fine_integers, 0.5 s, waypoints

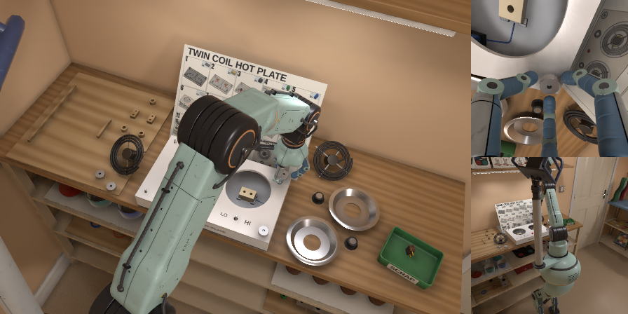R 501 -159 78, 1 0 -100, 98 -22 1, 36, tips 0 -26 147, 23 13 147, -23 13 146. Base. Camera -177 -218 1030, 57 17 -80, 35 -94 5
50134,-15927,7778,24490,19594,116,3608,0,-2591,14651,2255,1303,14678,-2263,1313,14640,0,0,0

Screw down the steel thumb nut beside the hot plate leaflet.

50144,-15871,7735,9923,29733,25,3646,0,-2566,14659,2247,1266,14637,-2248,1311,14632,1,5,0
